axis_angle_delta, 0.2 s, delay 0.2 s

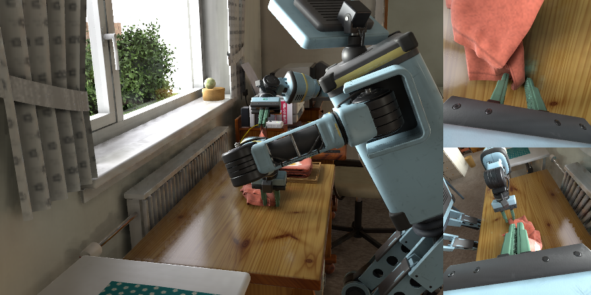R 439 -267 254, -1 83 -55, 100 1 0, 3. L 377 -79 20, 0 -35 -94, -100 1 0, 32. Base. Camera 123 1335 586, 28 -93 -25, -96 -27 -5

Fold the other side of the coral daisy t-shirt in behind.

right position: 0.0 0.0 0.0; gripper: 0.2
left position: 0.4 0.0 0.0; gripper: 1.6
base: 0.0 0.0 0.0
